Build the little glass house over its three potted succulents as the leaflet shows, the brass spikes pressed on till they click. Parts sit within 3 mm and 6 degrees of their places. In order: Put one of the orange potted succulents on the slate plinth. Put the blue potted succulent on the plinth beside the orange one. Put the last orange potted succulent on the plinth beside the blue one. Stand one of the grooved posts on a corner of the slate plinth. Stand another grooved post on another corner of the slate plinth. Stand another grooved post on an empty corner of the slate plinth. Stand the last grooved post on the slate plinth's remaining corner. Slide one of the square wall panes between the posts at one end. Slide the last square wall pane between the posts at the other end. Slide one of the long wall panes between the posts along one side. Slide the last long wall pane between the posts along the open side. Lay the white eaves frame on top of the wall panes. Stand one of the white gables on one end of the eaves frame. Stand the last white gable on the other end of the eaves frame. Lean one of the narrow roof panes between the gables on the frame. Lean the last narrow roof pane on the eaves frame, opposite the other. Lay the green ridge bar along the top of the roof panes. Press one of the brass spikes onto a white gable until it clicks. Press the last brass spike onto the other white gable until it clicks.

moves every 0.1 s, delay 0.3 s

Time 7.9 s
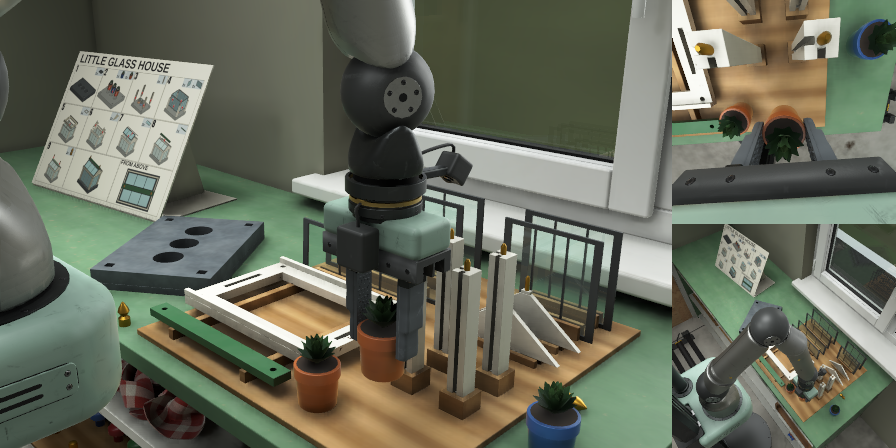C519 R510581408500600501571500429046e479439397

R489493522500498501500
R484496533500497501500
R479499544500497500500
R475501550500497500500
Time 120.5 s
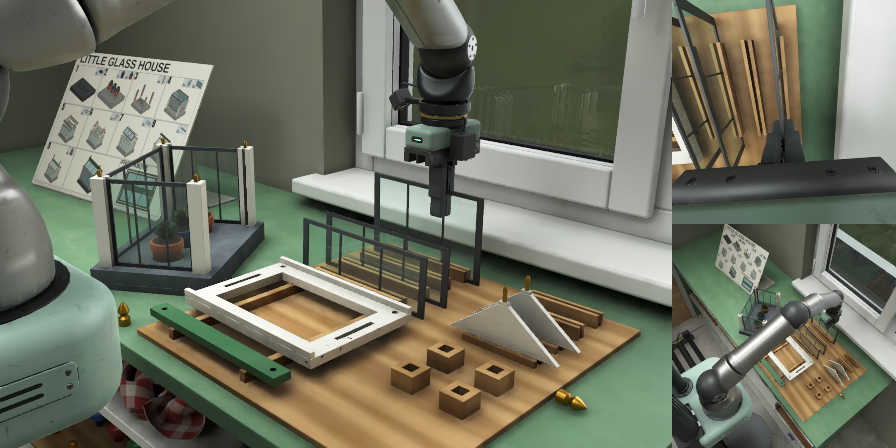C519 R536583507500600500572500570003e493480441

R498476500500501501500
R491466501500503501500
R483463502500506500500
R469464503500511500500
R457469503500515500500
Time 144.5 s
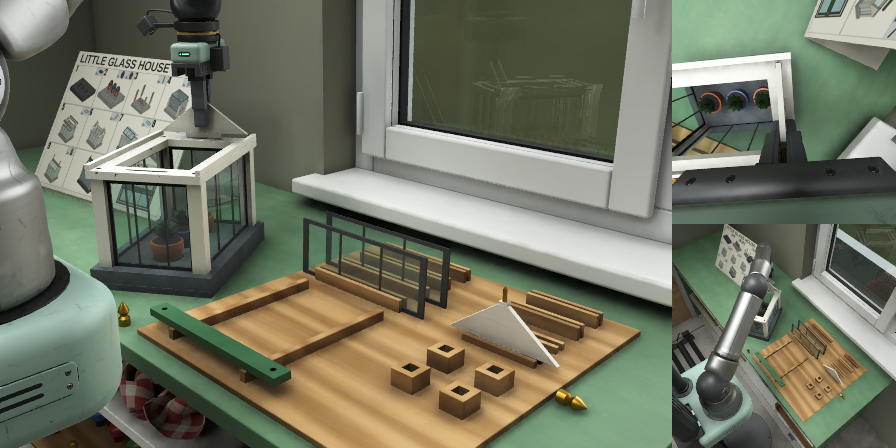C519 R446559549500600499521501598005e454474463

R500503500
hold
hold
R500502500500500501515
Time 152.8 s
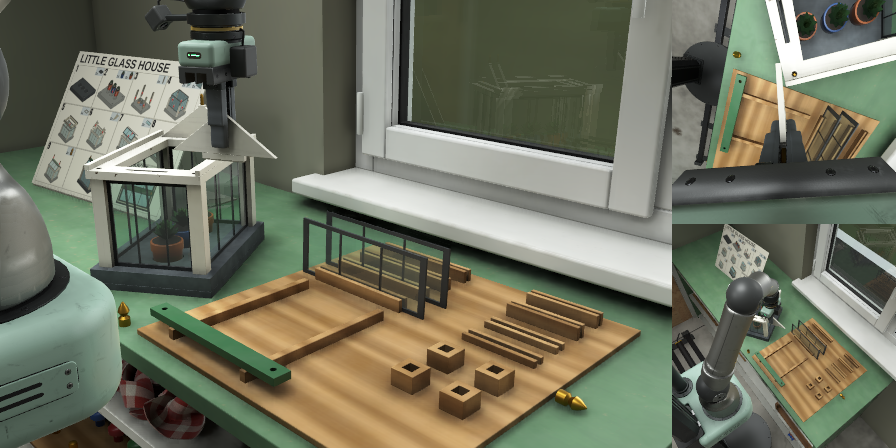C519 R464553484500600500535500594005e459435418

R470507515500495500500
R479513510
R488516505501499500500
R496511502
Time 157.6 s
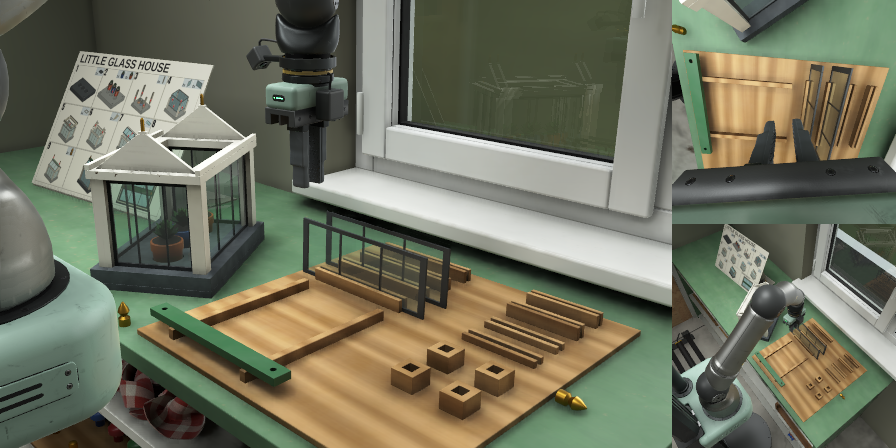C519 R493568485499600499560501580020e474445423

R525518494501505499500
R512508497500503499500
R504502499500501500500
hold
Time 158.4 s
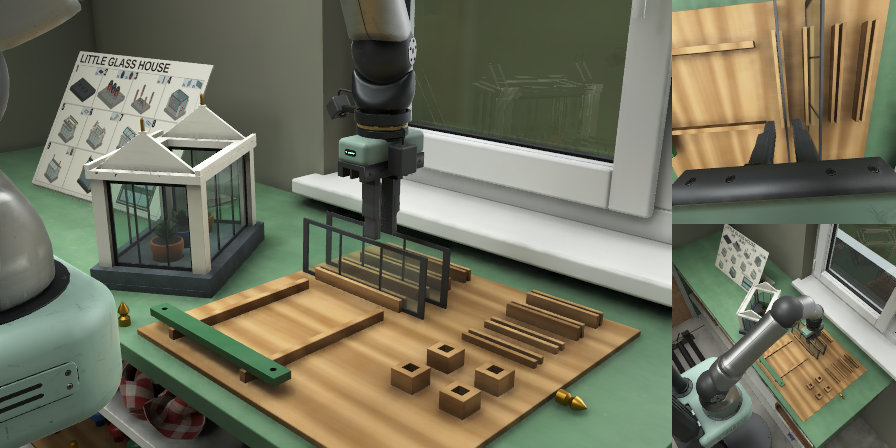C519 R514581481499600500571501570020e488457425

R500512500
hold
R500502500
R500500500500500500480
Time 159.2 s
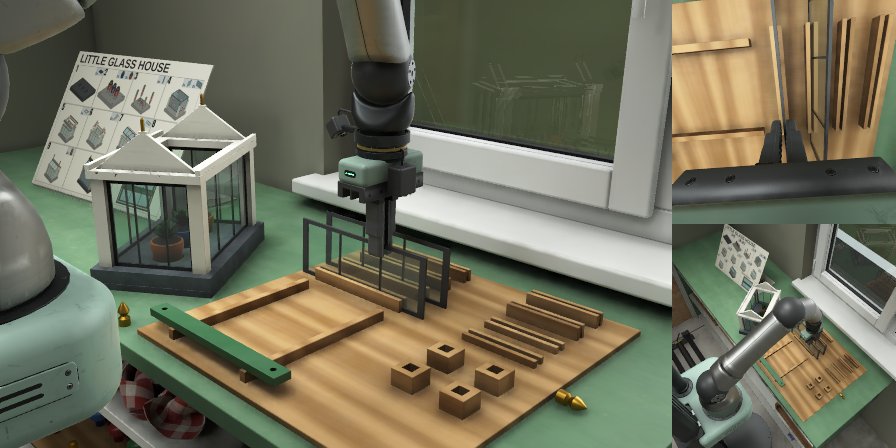C519 R513588481499600500571501570002e489461428

hold
R500488500
R498475501
R492464504502503498500
R485460508503507496500
R473461514504511494500
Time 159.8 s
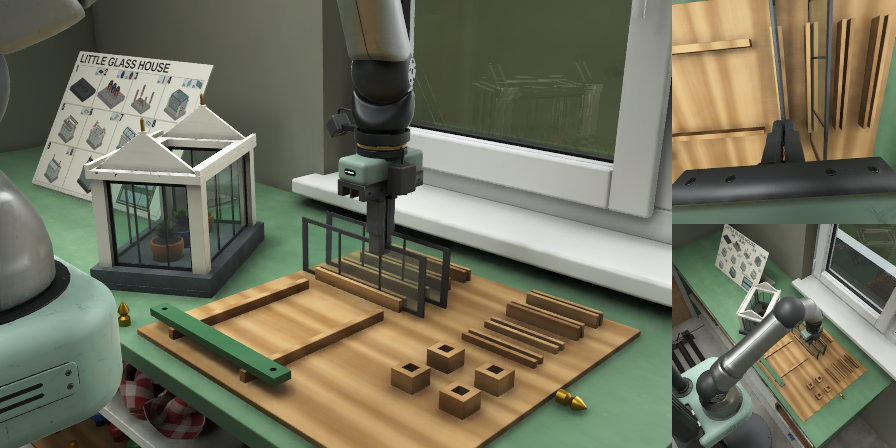C519 R513586481499600500571501570002e489460427

R463465519506515492500
R459467521506517491500
R458467521506518490500
R457467522505518489500
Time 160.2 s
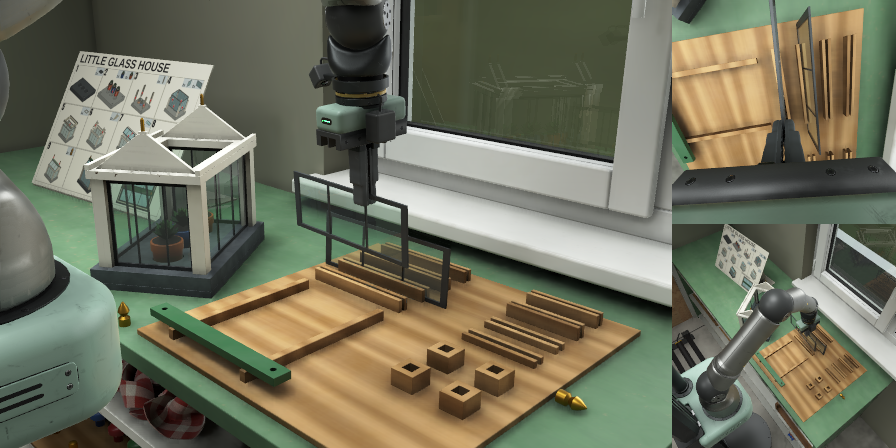C519 R506570485505600504578493562002e477448424

R456467522504518489500
R457467522504519488500
R457466521503519488500
R457466521502519488500
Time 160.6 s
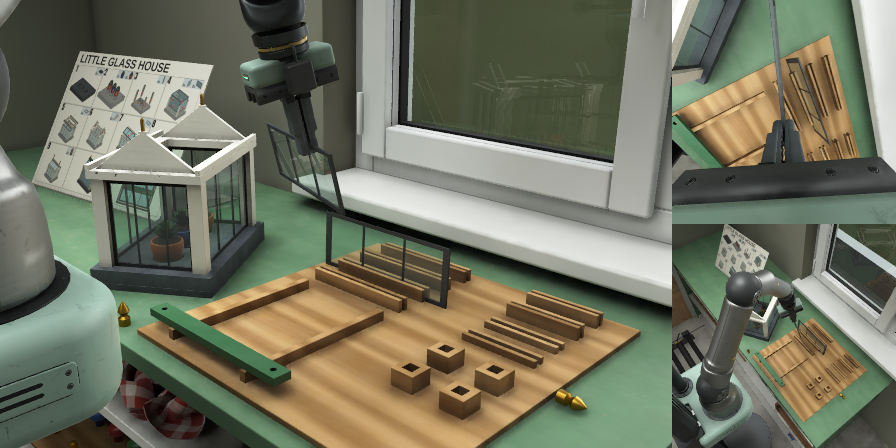C519 R488555494523597509589475538002e453437426

R458467520501519487500
R458469519501518488500
R460473517500516489500
R466484514499514490500
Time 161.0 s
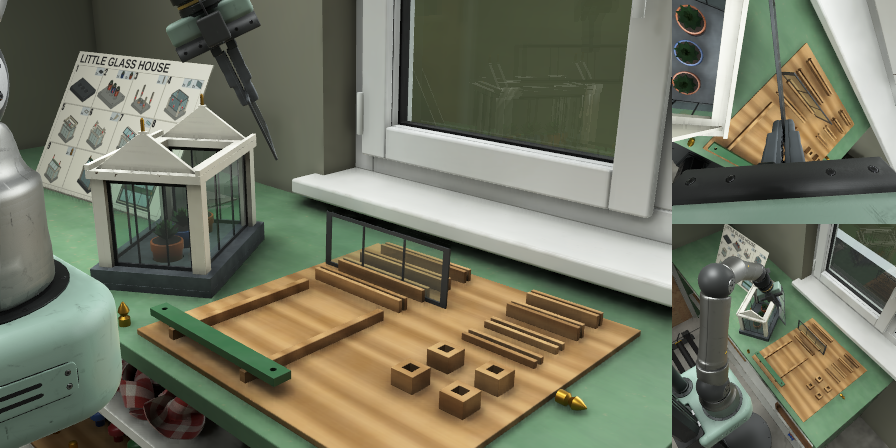C519 R471542502540592506591460514002e435434428

R473497511499511492500
R484514507499507495500
R493527503499503498500
R497533501499501498500
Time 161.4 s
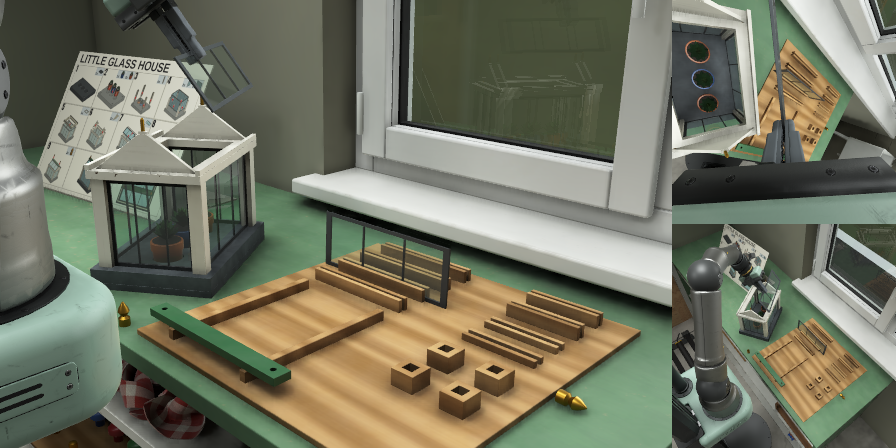C519 R451529511557582492581443489002e425439436

R497533501499500496500
R495529502499500494500
R495522501499500494500
R497511500
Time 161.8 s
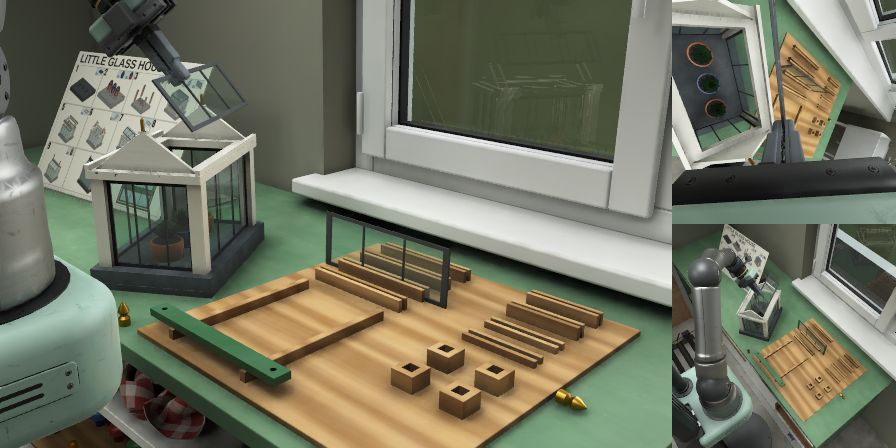C519 R446538513561578487577438484002e421445444

R499503500
hold
hold
R500500500
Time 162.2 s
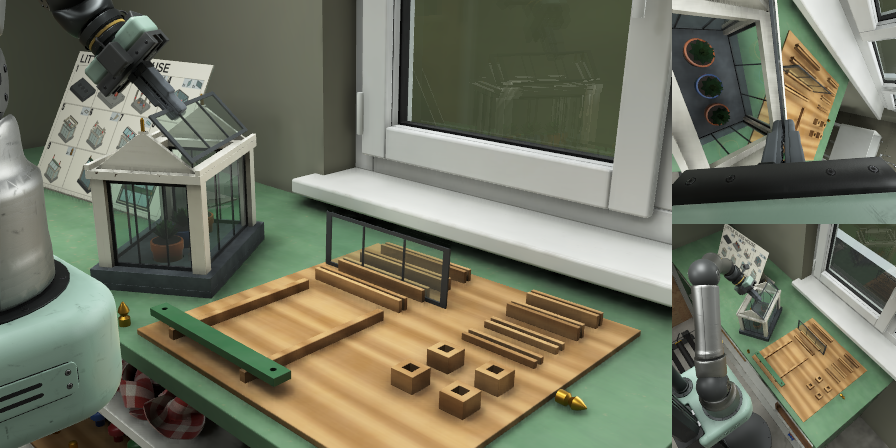C519 R444548513566573486572432485002e417451450

R500502500500500499500
R500504500500499497500
R500505501500499497500
R499505500500500497500
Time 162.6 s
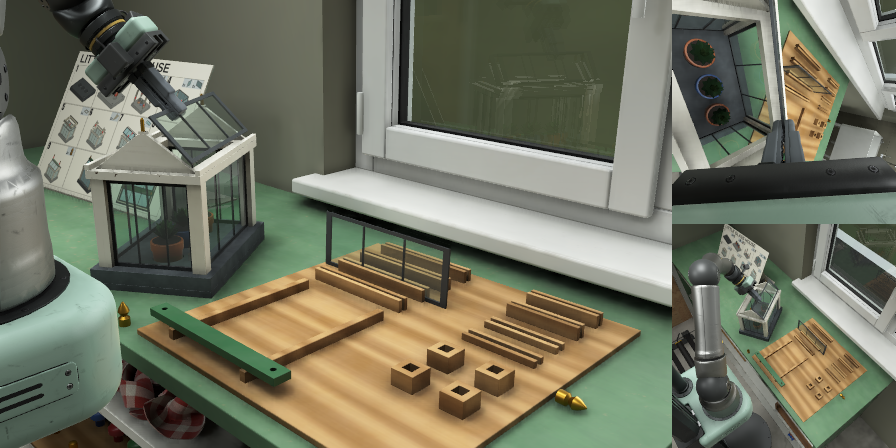C519 R444548513566574486572432485002e417451450

R499505500500500497500
R499504500499500496500
R500504500499500495500e498507506
R499505500499500495500
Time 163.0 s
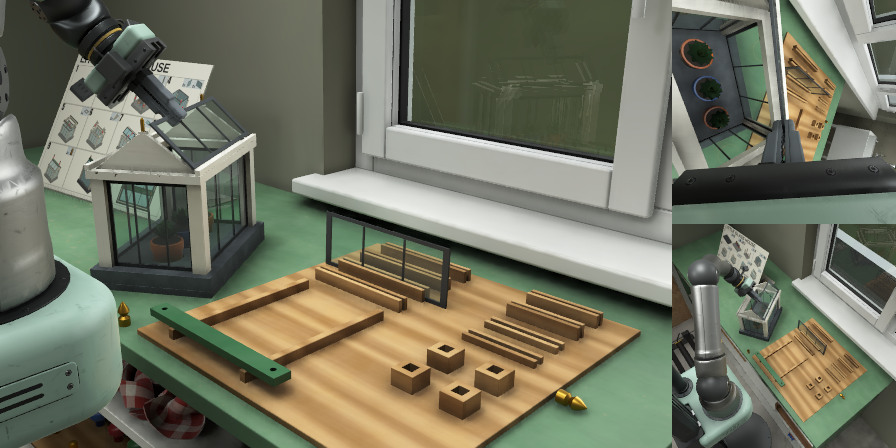C519 R444551513570570486569429485002e415453451

R499504500499500496500
R499503501499500496500
R499503500499500496500
R498502500500500496500
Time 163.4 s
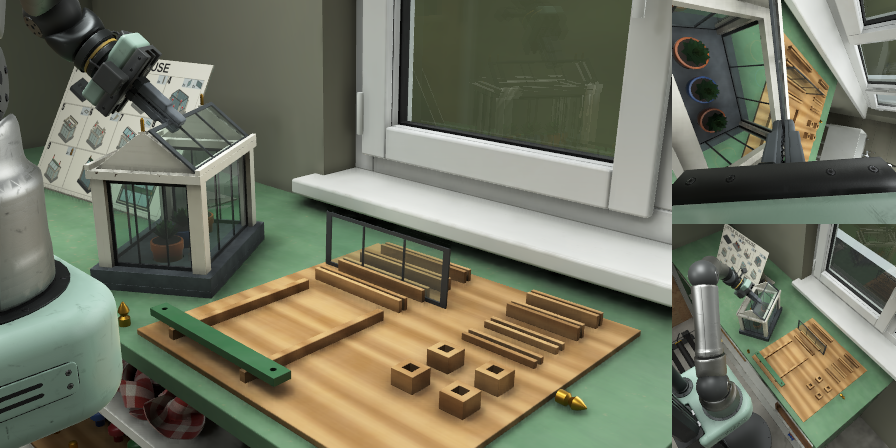C519 R444552513574566485565425486002e414456454

hold
hold
hold
hold
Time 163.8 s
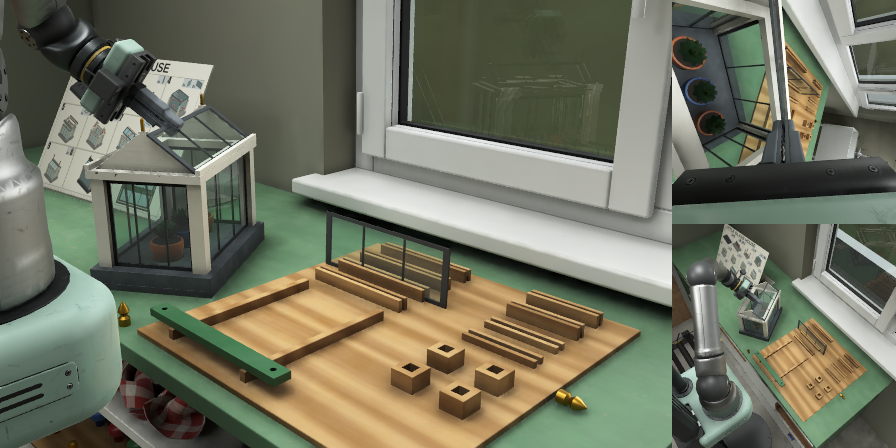C519 R443554513578561484560421487002e411458456

R500500500499500500514
R500500500499500500507
hold
hold
hold
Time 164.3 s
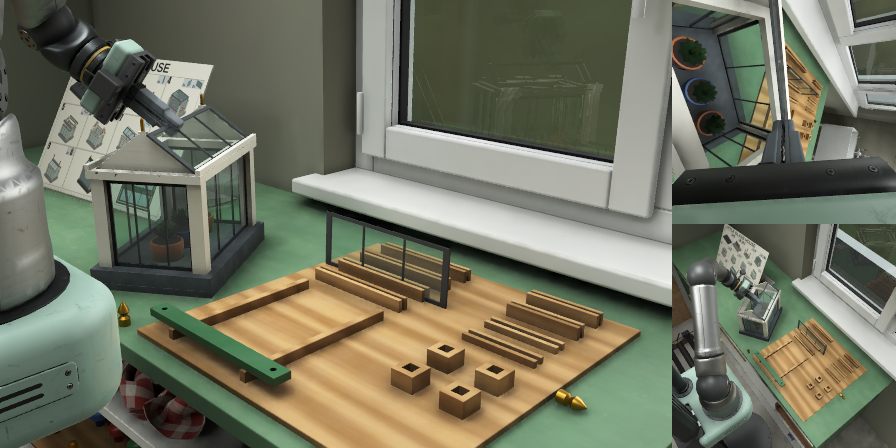C519 R443554514578561484560421488011e411459456

hold
R497497501
R493495501
R491494501
R491493502
R489489503
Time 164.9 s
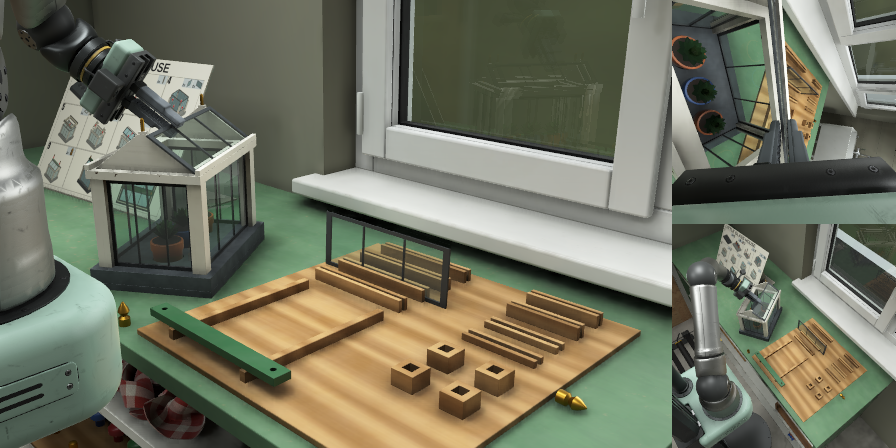C519 R443553514578561484560421488008e411459456

R487485503
R491486501501499500500
R499489500501498501500
R507493499500497503500
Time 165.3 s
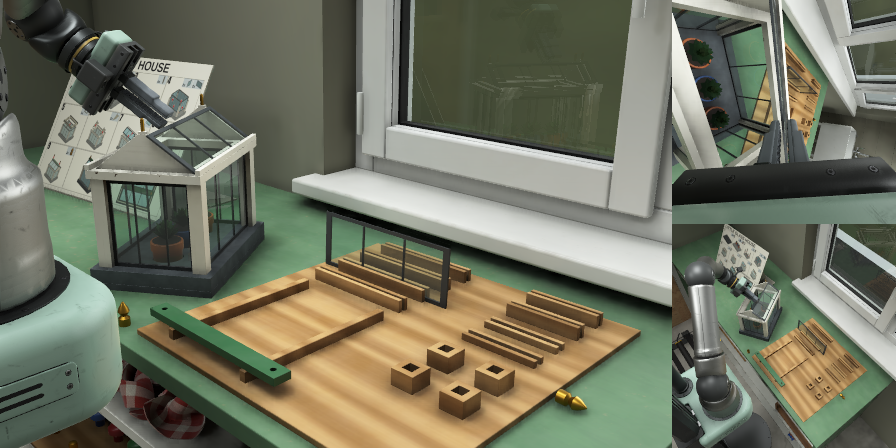C519 R438550515578561484560421488008e409458455

R512497498500497504500
R513498497501496504500
R514499496501495504505
R521499494501494506500
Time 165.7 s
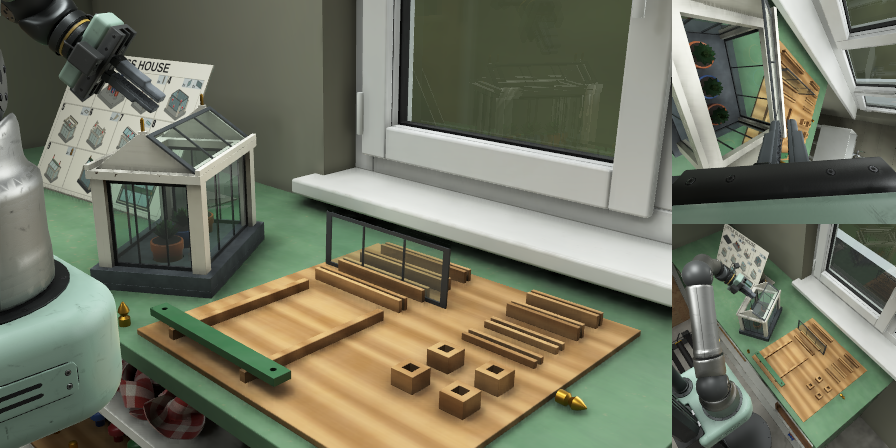C519 R437545515577562486561422488008e410454452

R529500493501491509500
R539501490500488512500
R544501488500486514500
R539504489500487512500
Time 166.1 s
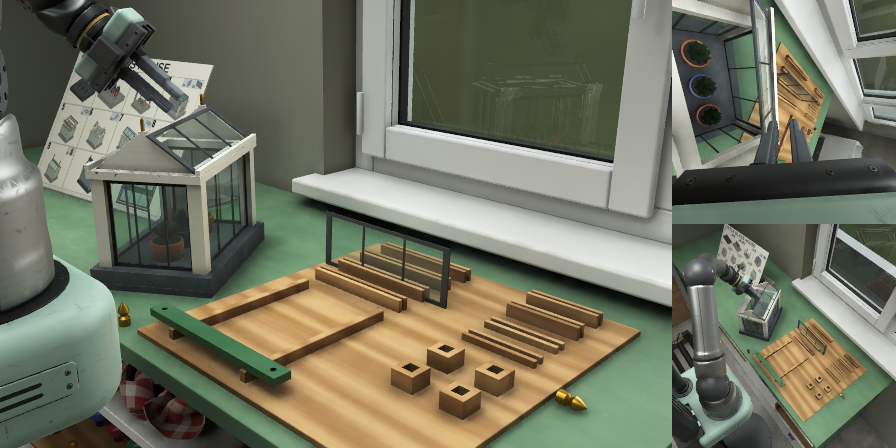C519 R443544513574567492567426492013e415448447

R530508491499490509504
R524512494499492508500
R523514494499492508500
R523514492499492507500
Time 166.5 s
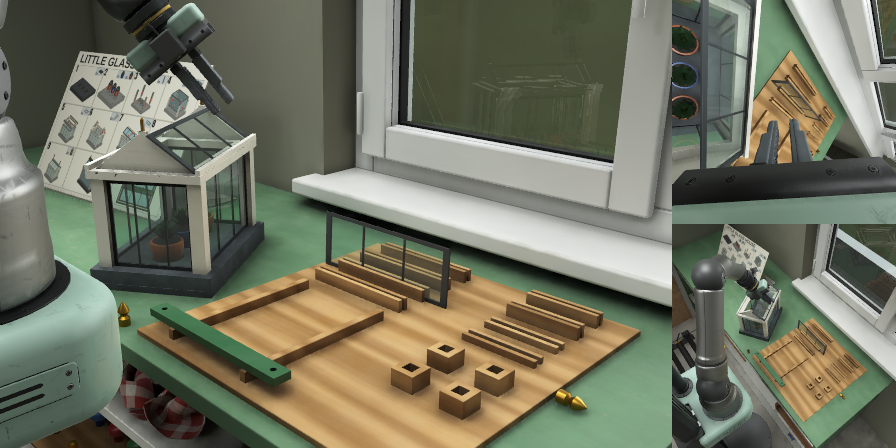C519 R462545508559581506580441507013e428439436

R525516492498492507500
R532521490497489510500
R539526488496487512500
R544528486495486513505
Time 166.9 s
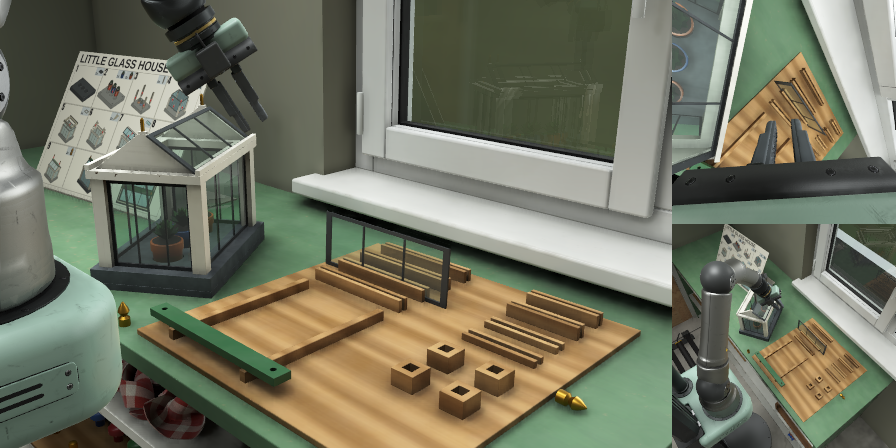C519 R473551505548587511585451519017e436438434

R546529485495485513504
R548530483494484513500
R548530483493484513500
R546529484492485512500
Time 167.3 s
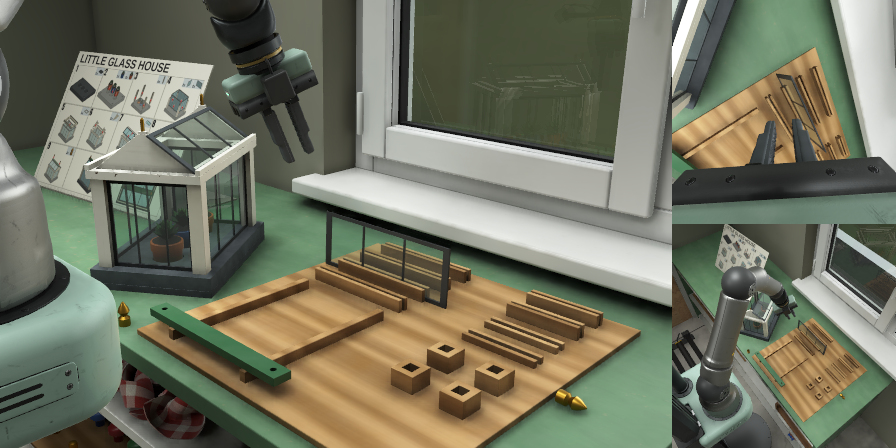C519 R489562500531594512587467538022e454441433

R544527484492485511503
R534521487494488509500
R524514490496492506500
R511507495
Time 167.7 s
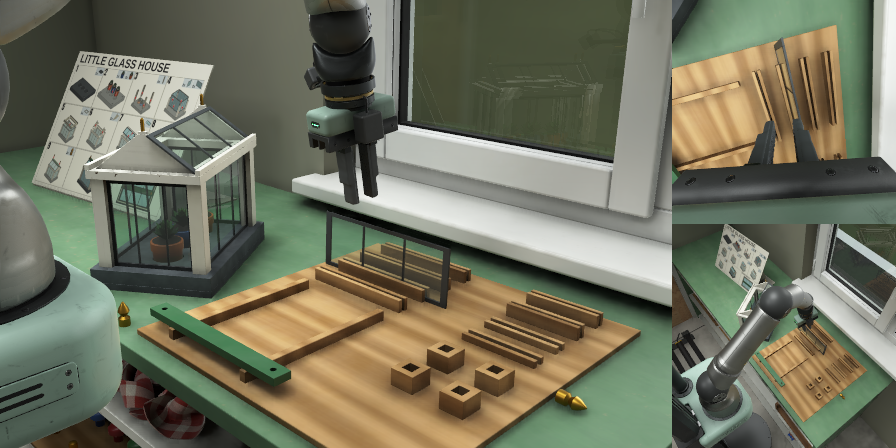C519 R508573494512599508581486557021e482454428

R503502499
hold
R500500500
hold
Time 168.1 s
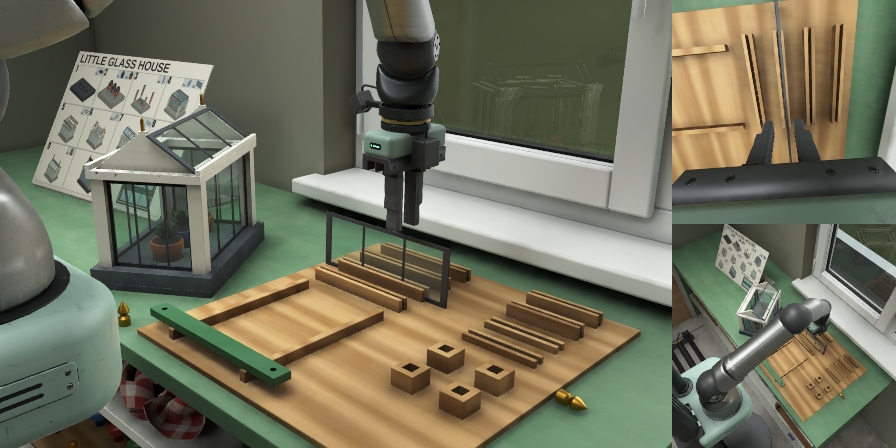C519 R522581489499600500572501570024e494465425

hold
R500508500499500500500
R501515501
R501515501
R501511500
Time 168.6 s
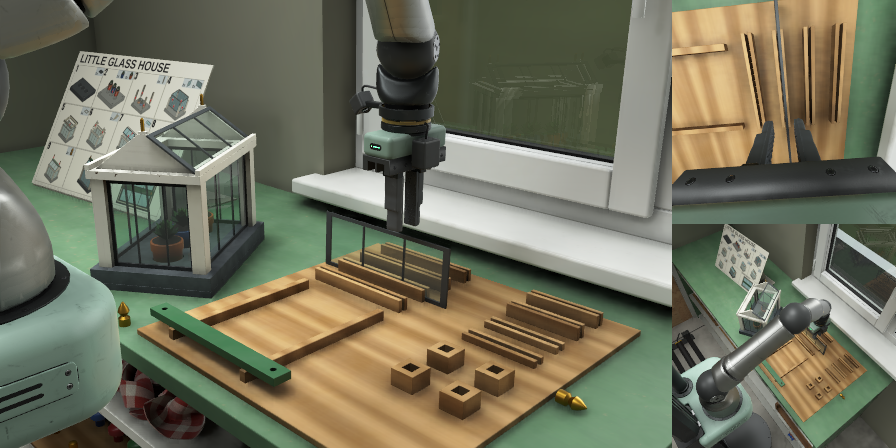C519 R521581489499600500572500570024e494465425

hold
R500502500
hold
R500500500500500500476
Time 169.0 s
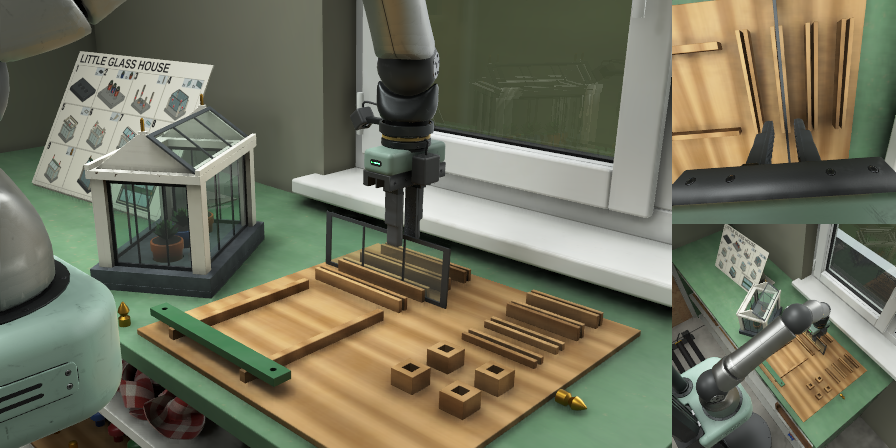C519 R522587489499600499572501570024e495468428

hold
hold
hold
hold
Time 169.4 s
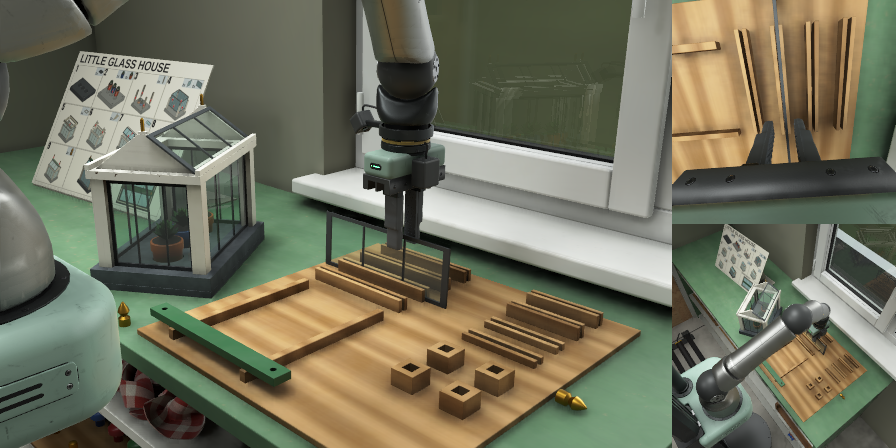C519 R522588489499600499572501570012e496469428

hold
R500487500
R499474500
R493464501499502501500
R486458503498504502500
R475455507497507504500
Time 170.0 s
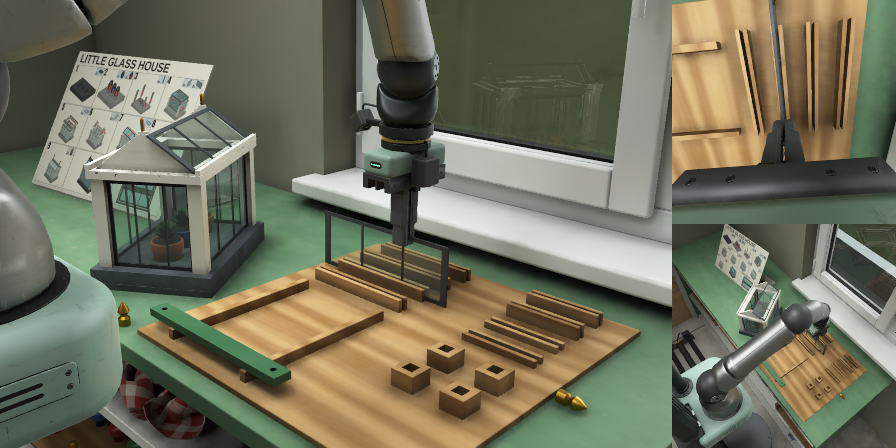C519 R522586489499600499572501570002e495467427

R466455509495511506500
R461456510495513507500
R459456511495513508500e483484499
R458455511495513508500e485486499
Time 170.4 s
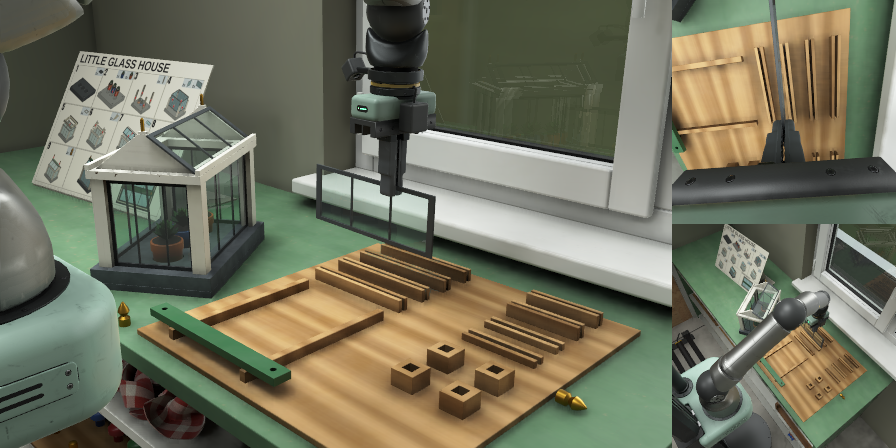C519 R515568490496600497576505565002e489457424

R457456513496513508500e484487500
R455457513496513509500e483489501
R453460514496514510500
R448468516497516511500
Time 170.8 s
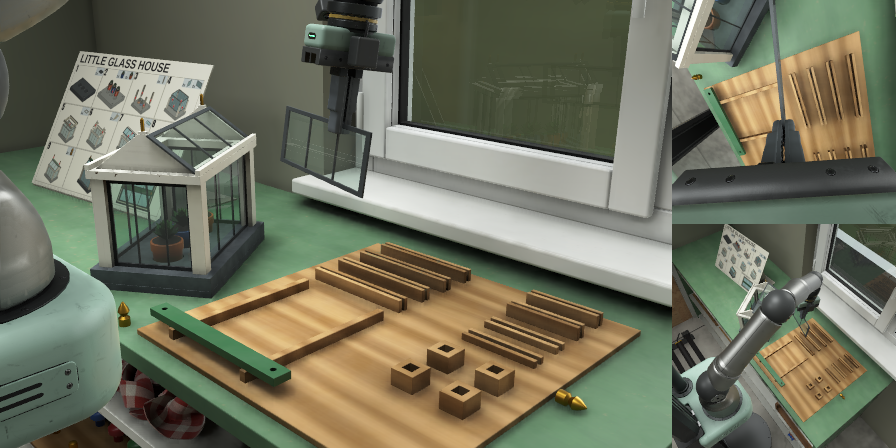C519 R498548495485598491586518548002e480450424

R444476518497517512500
R441484519497518513500
R439491520498519513500
R440496520500519513500
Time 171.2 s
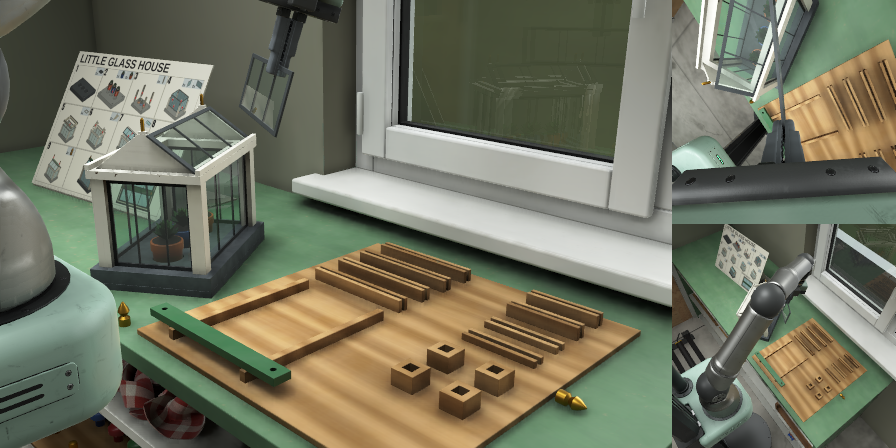C519 R476531501469595491591532527002e473445424

R443499519501518512500
R452503517501515510500
R461508513501512509500
R473519509501509507500
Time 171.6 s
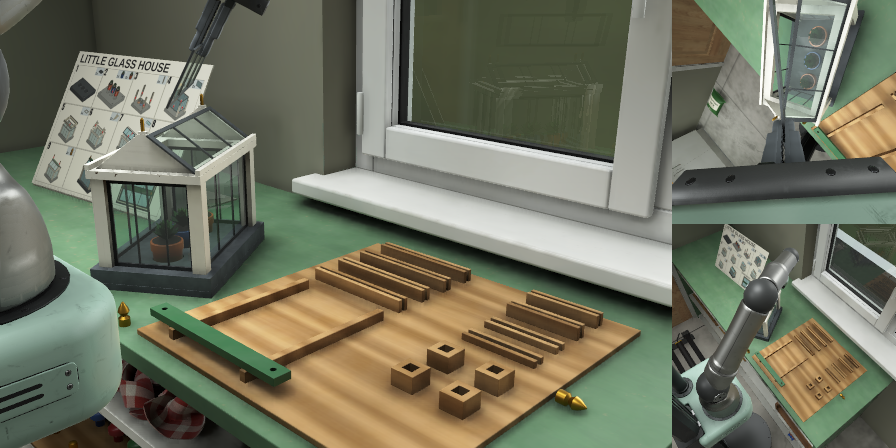C519 R450526509450587500587550500002e468443426

R484530506502506504500
R494536503502503503500
R502535500501501504500
R506529499501500506500
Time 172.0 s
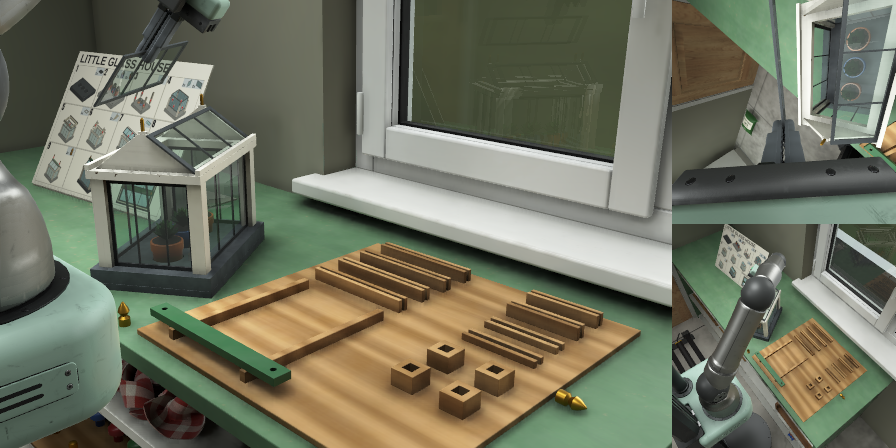C519 R432530515440579511578561485002e466444428

R505522499502500506500
R503512499
hold
R500500500500500500500
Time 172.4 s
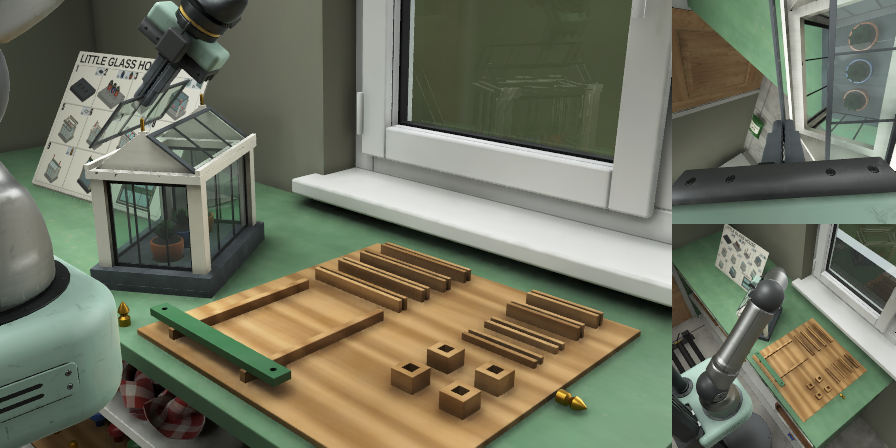C519 R431545516435575513573566484002e473451433

hold
hold
R501502500500500501500
R502504500
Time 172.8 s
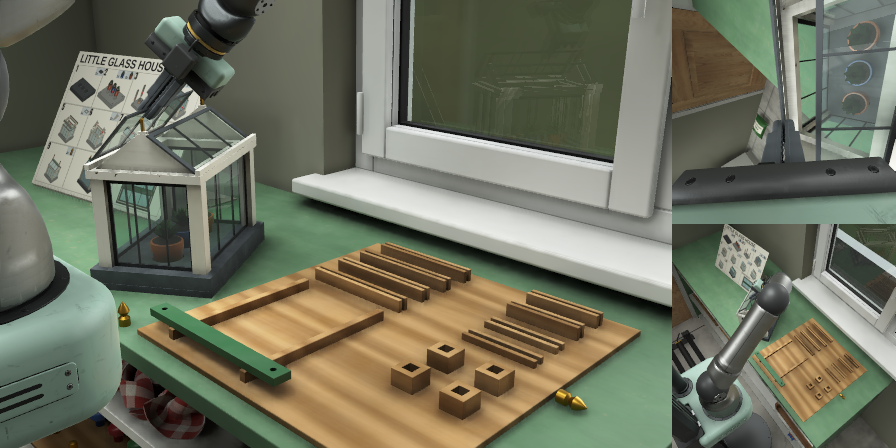C519 R432548516433573514571568485002e476453433

R502505500500500502500
R500505500501500502500
R500505500501500503500
R500504500501500503500
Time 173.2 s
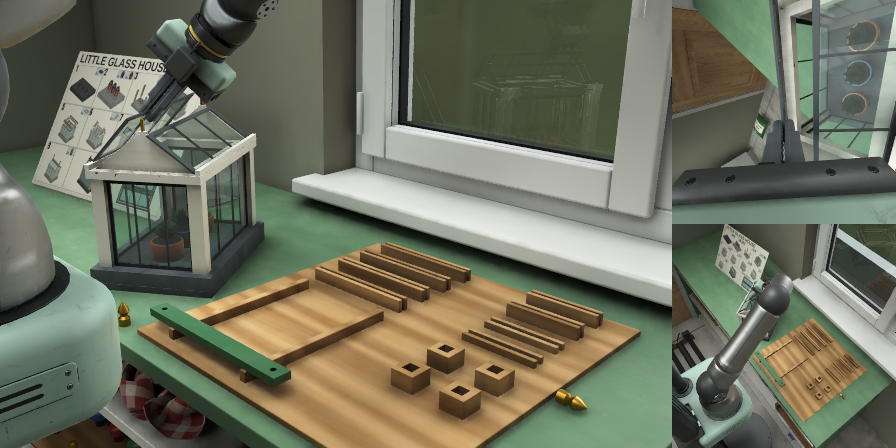C519 R433549516432572514571569485002e477454434

R501504500501500503500
R501504500501500504500
R501503500501500504500
hold
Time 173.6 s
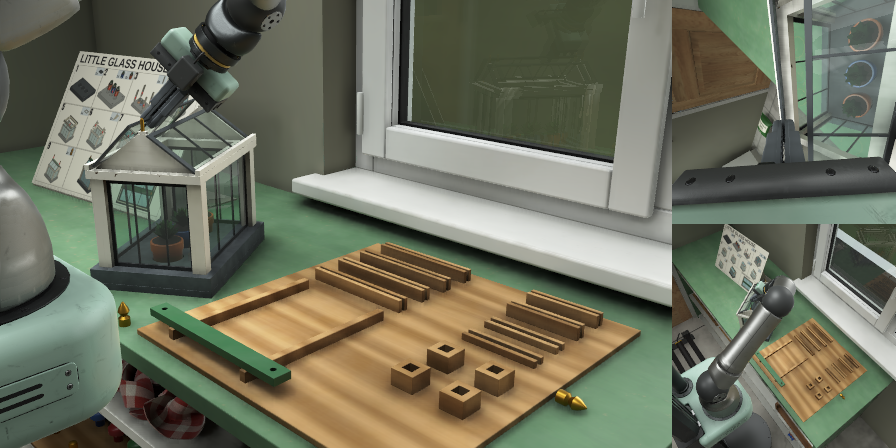C519 R433551516430569515568572486002e480457434

R500500500500500501500
hold
hold
R500500500500500500515
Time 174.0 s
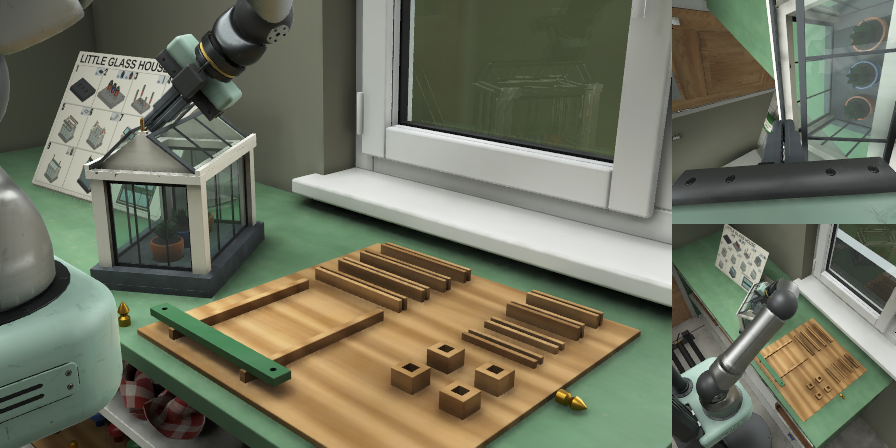C519 R433552515426566516564575486002e483460434

R500500500500500500507
hold
hold
hold
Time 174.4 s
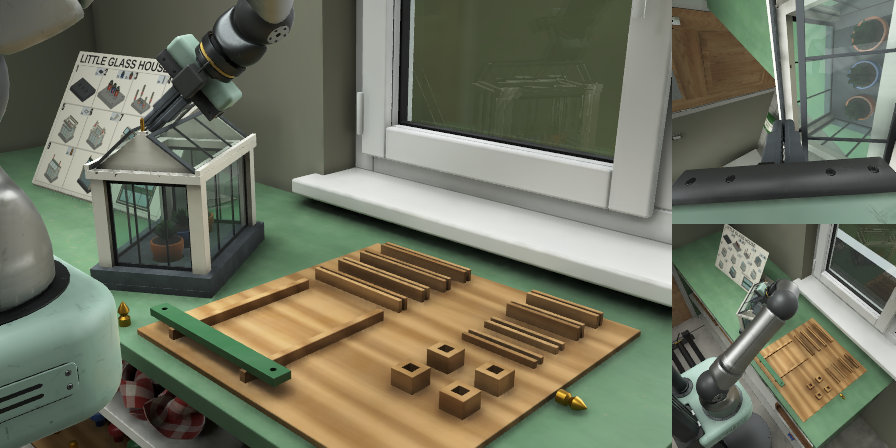C519 R433552516426565516564576486002e483460434

hold
R503497499
R507495499
R508493499
R508492498
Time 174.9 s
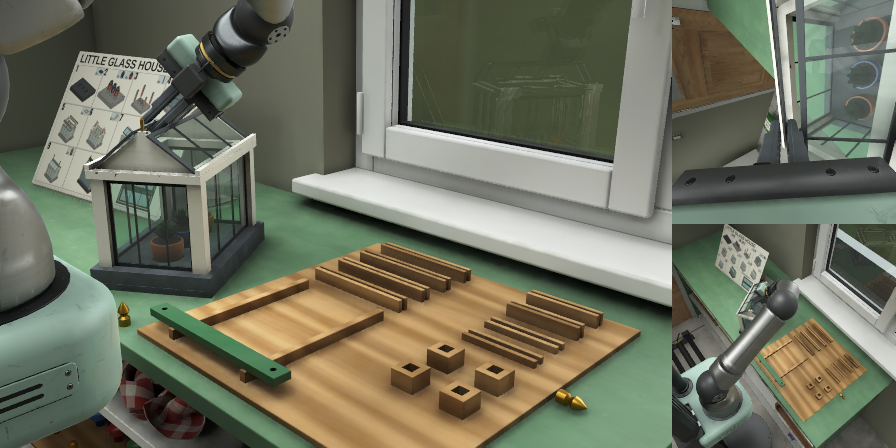C519 R433552515426565516564576486008e483460434

R511486497
R514480496
R512476495500499499500
R508476493500497498503
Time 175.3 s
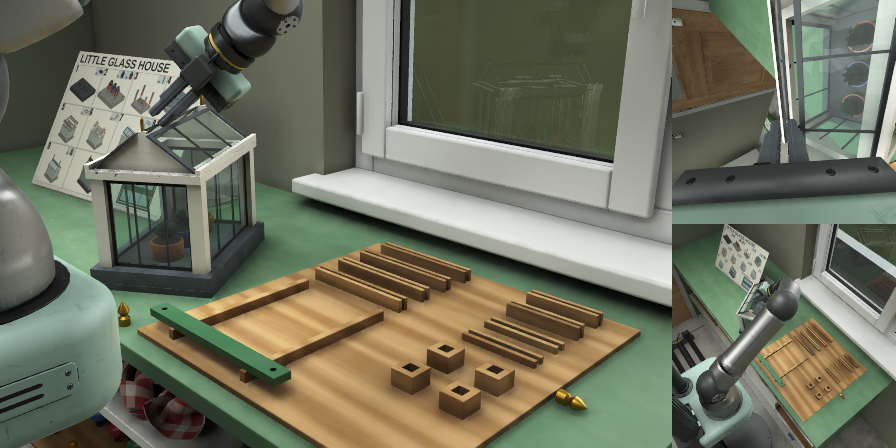C519 R437548515426566516564576486008e483459432

R507482485499495496500
R509490477498492493504
R511496468499488490500
R513500462499486488504
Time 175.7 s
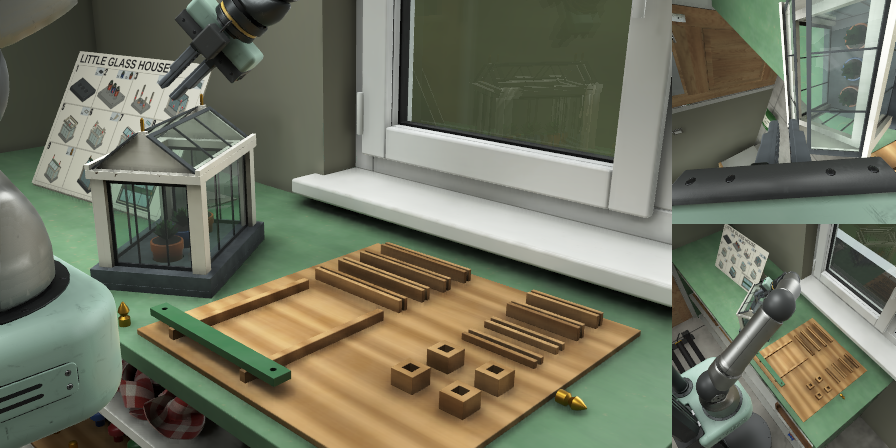C519 R442538512427567513566574488011e481453427

R515505459499486487500
R515511459500485488503
R514518463501486489500e495491488
R512525469501488490503
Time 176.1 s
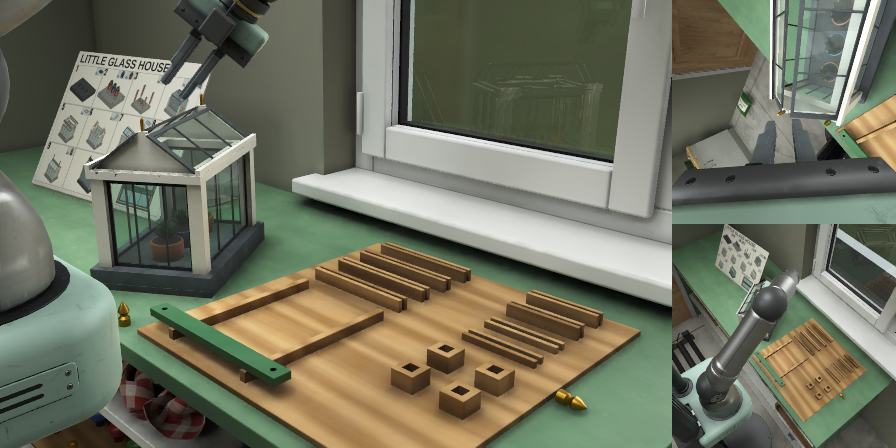C519 R447537497438578501578562500019e476445421

R511529471501489490500
R511531470501489490505
R513535466503488489500
R516540462504486488504
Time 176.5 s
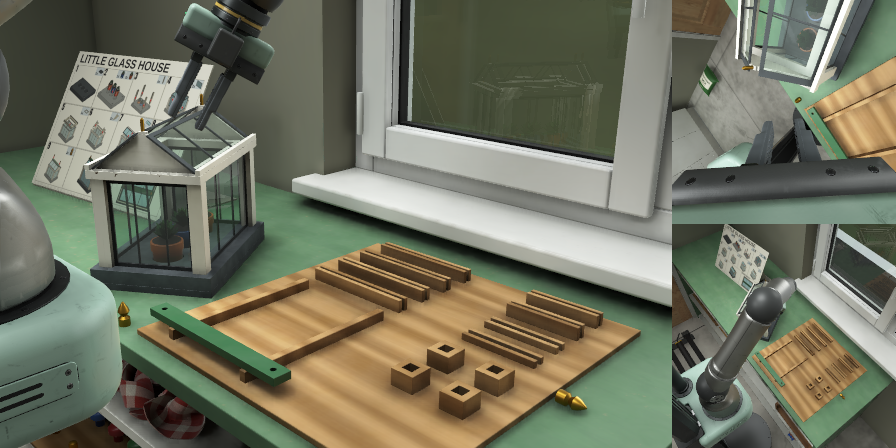C519 R453546482452587491586549517025e473441416

R516541461504485488500
R516541462505485488504
R516541461506485488500
R516541461507485488504
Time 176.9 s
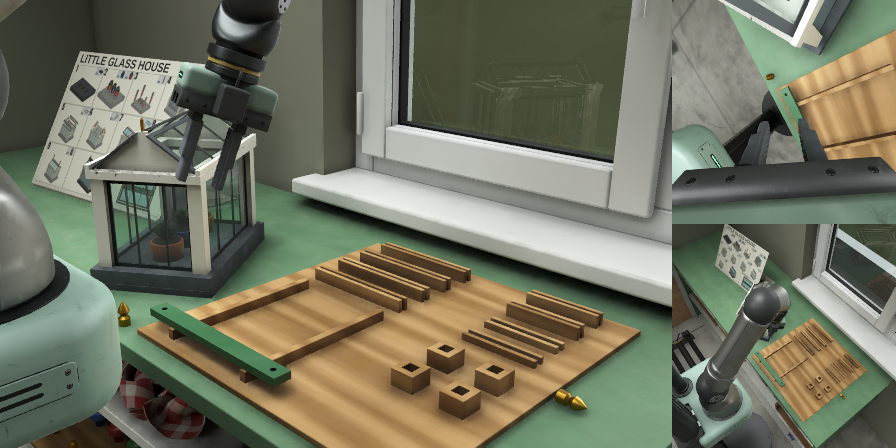C519 R459563466470594488587533537034e472439414

R515540463507486489500
R513537467507487490500
R510528474506489492500
R507518482504493495500
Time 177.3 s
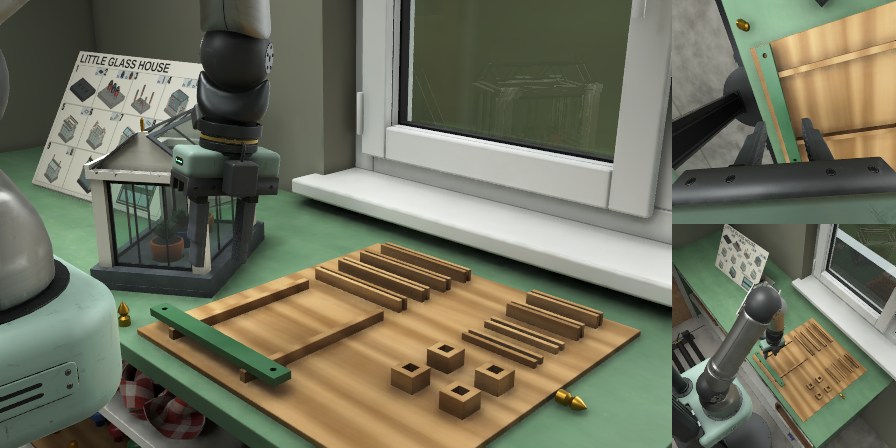C519 R466581449489599493580513558042e472440416

R505509491502497497500
R503503498500499498505
hold
hold
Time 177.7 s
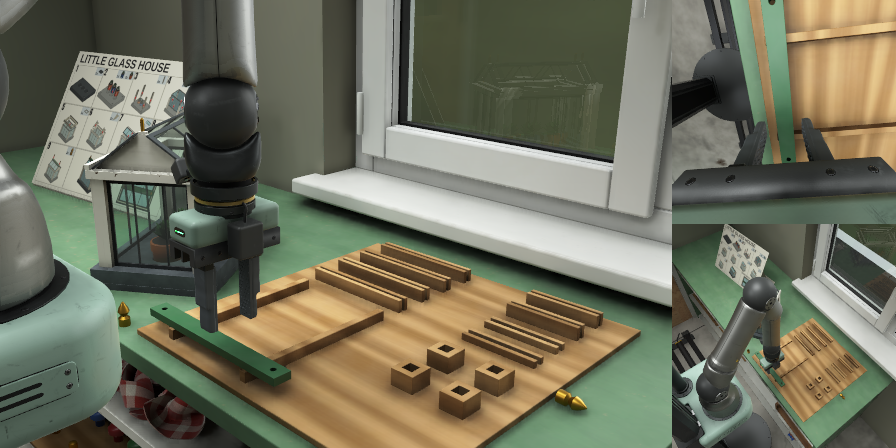C519 R470592439498600500572502569042e467444428

R500500500500500500497
hold
hold
hold
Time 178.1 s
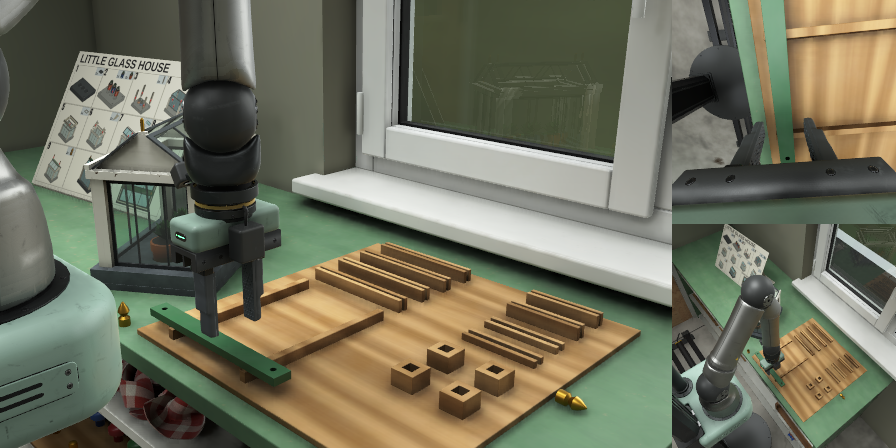C519 R470593438500600500571501570047e465444431

R500511500
R500521500
R500521501
R500515500
